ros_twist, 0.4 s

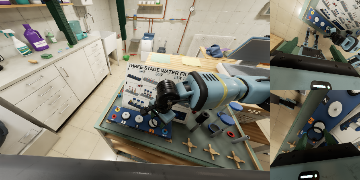R 372 -98 956, 0 0 -100, 80 60 -1, 55. L 380 103 1335, -4 -8 -100, 12 -99 7, 110. Base. Head 3 45. Camera 151 4 1394, 71 4 -71, 5 -100 0

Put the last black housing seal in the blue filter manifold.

right_twist: {linear: {x: 0.069, y: 0.182, z: -0.030}, angular: {x: 0.00, y: 0.00, z: 0.05}}
right_gripper: {position: 0.047}
left_twist: {linear: {x: 0.000, y: 0.000, z: 0.000}, angular: {x: 0.00, y: 0.00, z: 0.00}}
left_gripper: {position: 0.110}
cmd_vel: {linear: {x: 0.000, y: 0.000}, angular: {z: 0.000}}
head: {pan: 0.00, tilt: 0.00}
